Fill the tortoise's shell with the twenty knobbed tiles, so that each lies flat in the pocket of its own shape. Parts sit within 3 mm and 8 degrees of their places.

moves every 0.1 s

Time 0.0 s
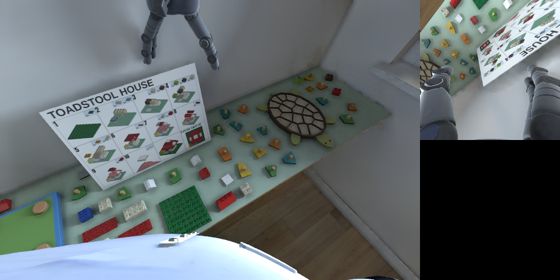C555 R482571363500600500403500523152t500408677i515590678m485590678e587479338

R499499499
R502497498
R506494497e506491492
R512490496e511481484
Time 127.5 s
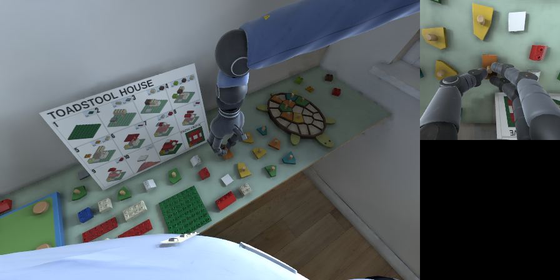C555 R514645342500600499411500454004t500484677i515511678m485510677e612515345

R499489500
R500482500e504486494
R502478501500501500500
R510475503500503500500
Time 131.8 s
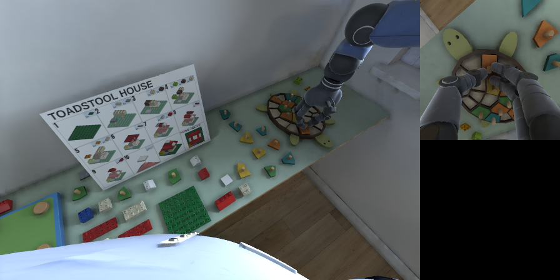C555 R596643369500600500401500510004t500484676i515511678m485510677e669519299

hold
R499500499
hold
R499500500
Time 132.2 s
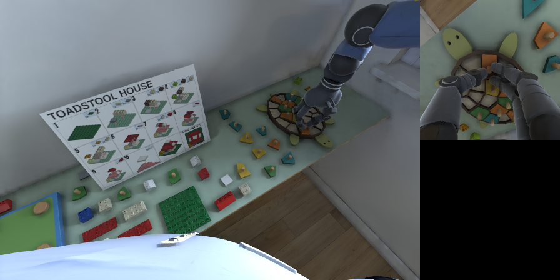C555 R596643368500600500400500509004t500484676i515511678m485510677e669519299

R499500500
R499501499
hold
R499500499
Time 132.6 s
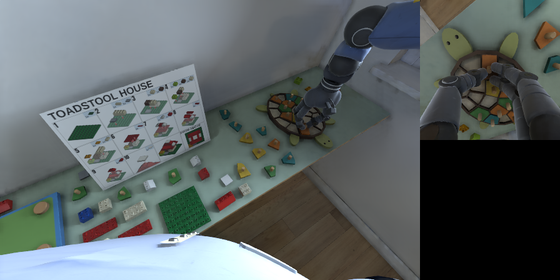C555 R596644368500600500400500509004t500484676i515511678m485510677e669519299

R498500500
R498500500
R499500499
R499500499
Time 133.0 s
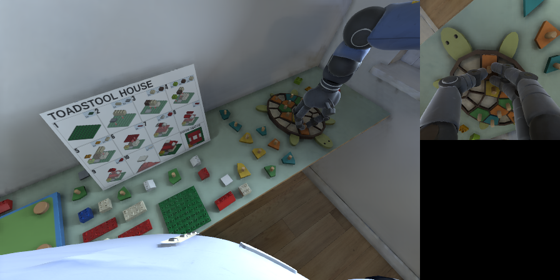C555 R596644369500600500400500509004t500484676i515511677m485510677e669520300

R499500499
R499500499
R499500499
hold
hold
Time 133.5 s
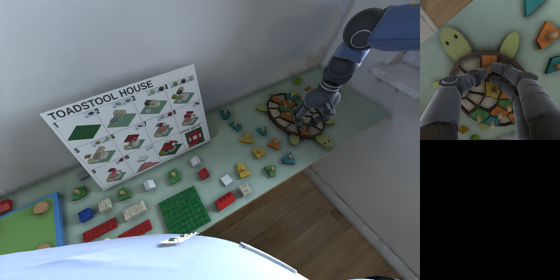C555 R596645368500600500400500509005t500483677i515511678m485510677e669520300

Rt500502500i500498499
Rt500501500i500499500
Rt500499500i500501500m500502500
Rt500497500i500503500m500503500
Rt500496500i500504500m500504500
Rt500496500i500504500m500504500
Rt500499499i500504500
Ri500504500
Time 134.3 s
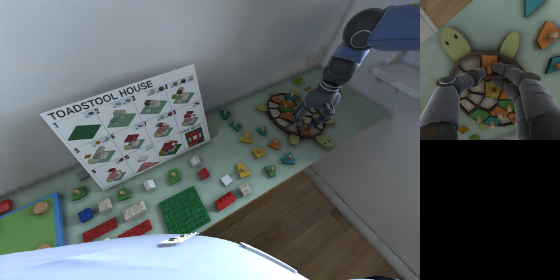C555 R596645368500600500400500509013t500479677i515515677m485515677e669520300

Rt500501500
Ri500501500
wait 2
R499494499
R499488499
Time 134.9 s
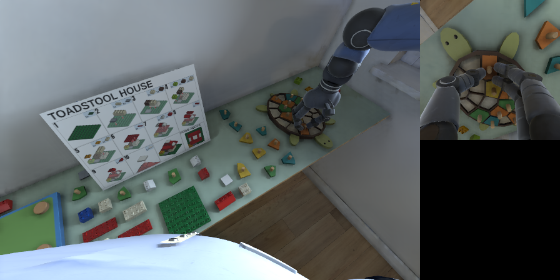C555 R596644368500600500400500509013t500480676i515517677m485515677e669520300

R498482500t500499500i500502501m500503501
R496479500
R486476501500499499500m500503501
R475477502500498499500e486486511
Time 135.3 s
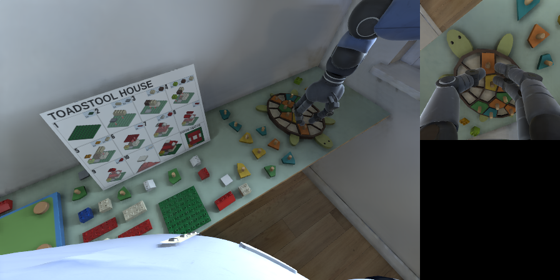C555 R594636369500600500400500509016t500479677i515518678m485518678e668516299

R464485503499498500500i500501500m500502500
R458494503499498500500
R456499504500498500500m500501500e476497528
R457500504500498500500
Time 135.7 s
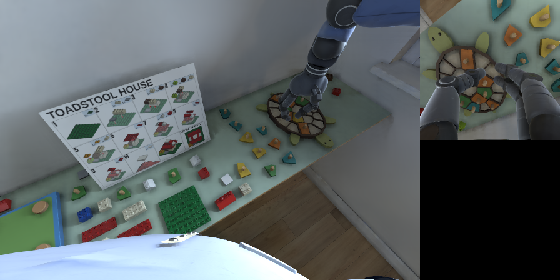C555 R578632370500600499400500506018t500479676i515519678m485519678e658511310

R457499504500498500500
R456499504500497501500
R456499504500497501500e473499525
R456500503500498500500
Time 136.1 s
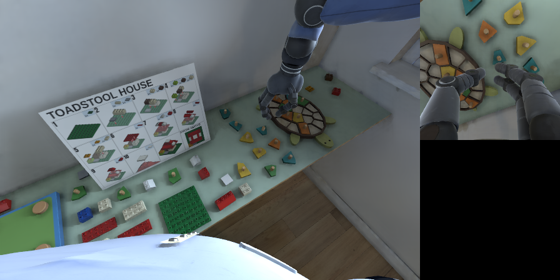C555 R559632372500600499400500502018t500479676i515519678m485519678e646510321

R455500504501498500500
R455500504501498501500
R456499504500498501500e469501523
R457501503500498500500
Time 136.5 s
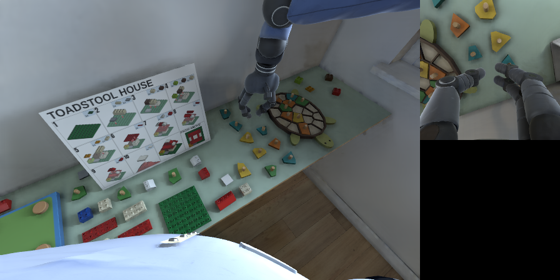C555 R541633374500600499400500499018t500479676i515519678m485519678e632510332

R463505503500498500500
R473510503
R484511502
R491511500501499501500
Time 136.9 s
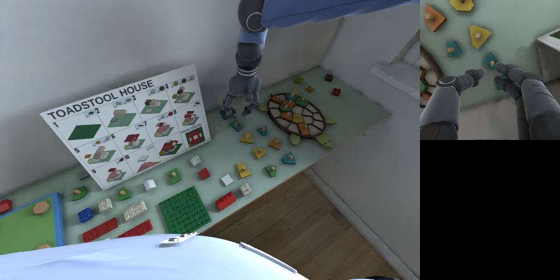C555 R529637376500600499400500497018t500479676i515519678m485519678e623513339

R496509499
R498507499
R498505499
R499503499e498501501
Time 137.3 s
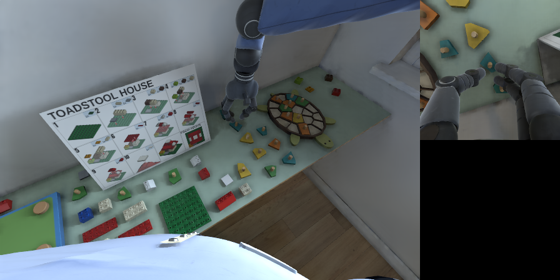C555 R528641376500600500400500497018t500479676i515519678m485519678e622516341

hold
hold
R499499499
hold
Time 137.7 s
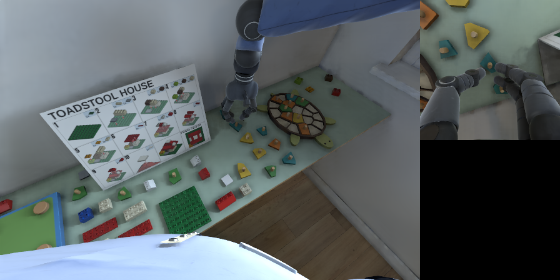C555 R528641376500600500400500497018t500479676i515519678m485519678e622515341

hold
R499502499
R499505500
R499507500
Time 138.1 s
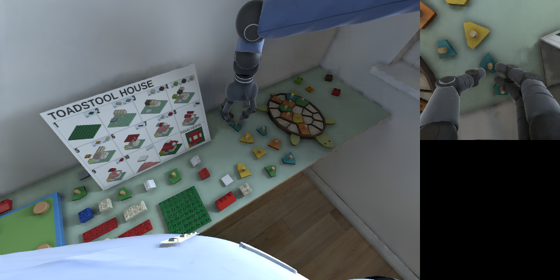C555 R528643376500600500400500497018t500479676i515519678m485519678e622516341

R499508499
R499509499
R499508499
R499505499
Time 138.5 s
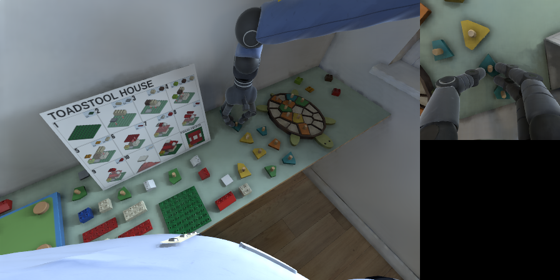C555 R528647376500600500400500497018t500479676i515519678m485519678e622519342

R499503500
hold
hold
Rt500504500i500496500m500497500
Rt500505500m500496500
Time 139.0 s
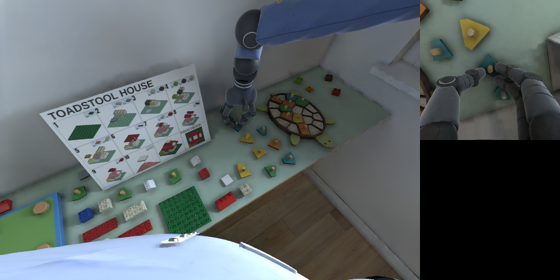C555 R528648376500600500400500497016t500480676i515519678m485519678e622520342

R499499499t500505500i500495500m500496500
Rt500505500i500495500m500496500
Rt500505500i500495500m500496500
Rt500500501i500499500m500496500
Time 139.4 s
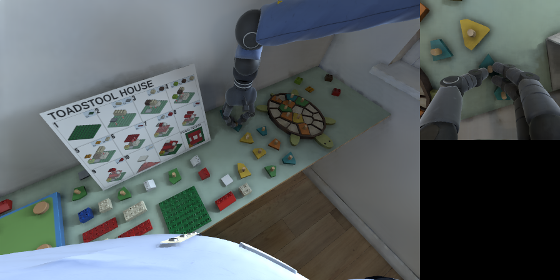C555 R528648376500600500400500497006t500485677i515514678m485514678e622520342

Rt500499500m500496500
Ri500500499m500496500
Rm500496500
Rt500503499i500498500m500500499
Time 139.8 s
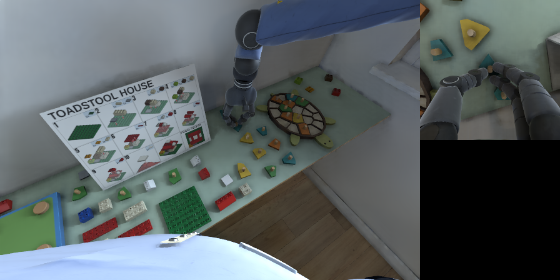C555 R528648376500600500400500497005t500484677i515514678m485509678e622520342

Rt500506498i500496499m500499499
Rt500508497i500494498m500497498
Rt500508497i500493498
Ri500492497m500497499
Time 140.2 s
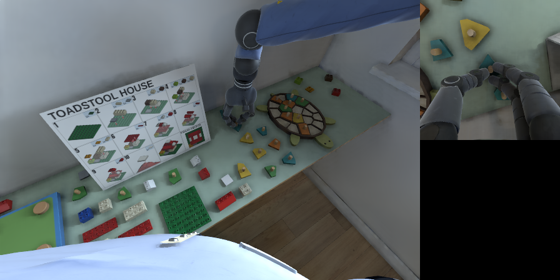C555 R528648376500600500400500497001t500487676i515514678m485507676e622520342

hold
hold
R499494499
R499488499
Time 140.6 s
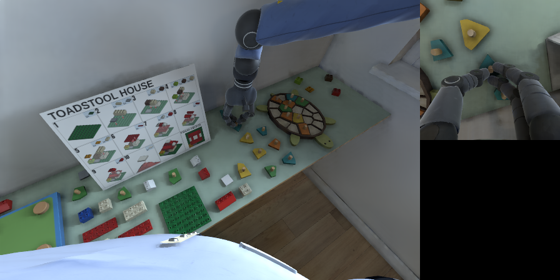C555 R528647376500600500400499497000t500488676i515514678m485506676e622520342

R499481499500498499500
R500477500500496499500
R503475501500490500500e503482492
R508475501499485500500
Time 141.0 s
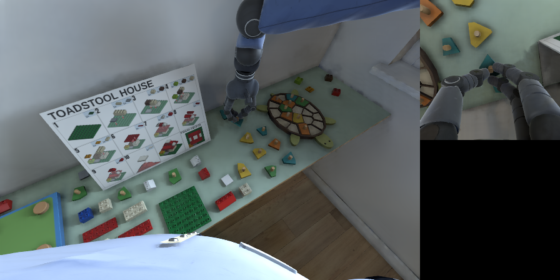C555 R529638376500600500401500489000t500488676i515514678m485506676e622513339

R515479503500482500500
R519486504500482500500
R521493505500482500500
R521497505500482500500
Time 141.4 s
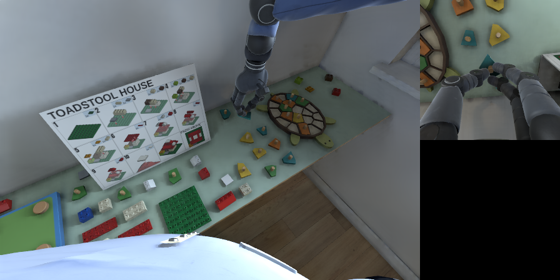C555 R537632378500600500407499463000t500488676i515514678m485506676e628508334

R521498504500482500500e512495490
R520498504500482499500
R519498504500482499500
R519499504500482500500
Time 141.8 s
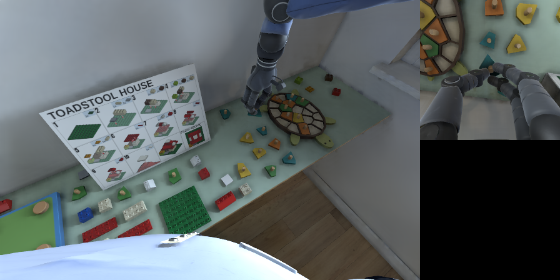C555 R546632380500600499420500439000t500488676i515514678m485506676e632505330

R519499504500482500500
R519499504500482500500
R518498503500482500500e509496492
R517498503500482500500
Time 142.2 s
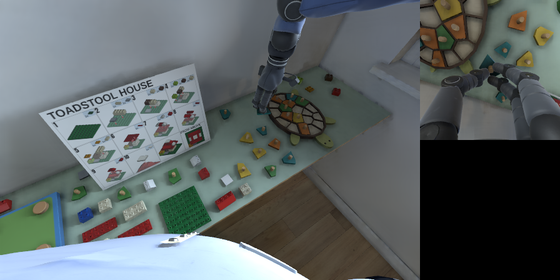C555 R555632382499600499440499420000t500488676i515514678m485506676e637504326

R517498503500482500500t500505498i500491496
R517498503500483500500
R517498503501483499500
R517499504501482499500e506496492
